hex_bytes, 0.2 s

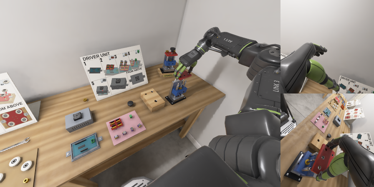R 253 373 531, -9 99 11, -89 -3 -46, 85, tips 15 -4 125, 24 95 126, 7 96 126, -10 43 56, -22 42 51. L -350 -25 156, 25 41 88, 83 37 -41, 96, tips 15 12 123, 21 -106 124, 4 -106 125, -13 -107 122, -28 -104 102. Base. Head -29 45. Camera 583, 0 71 70, 100 0 0

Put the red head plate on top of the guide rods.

7FD80081E7F78057E34547FC7EF7FF800800800800800800800800800800800800800800800800800800000800800800800800800800800800800800800800800800800800800800800
